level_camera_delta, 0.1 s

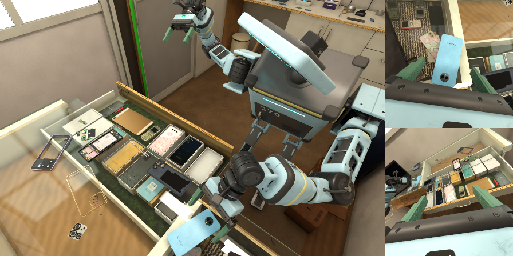R -64 394 890, -42 50 -76, -77 24 59, 110. L 49 617 210, -48 82 -32, -55 0 84, 110. Camera 793, 2 73 68, 100 -3 0

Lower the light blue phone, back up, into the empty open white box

R500500500 L499503499500501501500
